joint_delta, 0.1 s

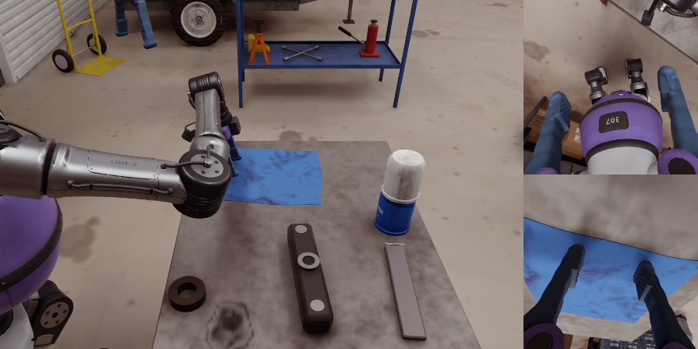R joints 68 34 -69 90 -123 100 -82, 565 -230 31, 17 -20 -97, 75 66 0, 59. L joints 129 -3 -98 65 -50 98 -112, 440 -64 347, 0 0 -100, 0 -100 0, 100. Torso joints 158. Camera -49 -945 658, 58 58 -58, 71 -71 0

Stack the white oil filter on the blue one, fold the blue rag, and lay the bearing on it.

R492498494495493487498500
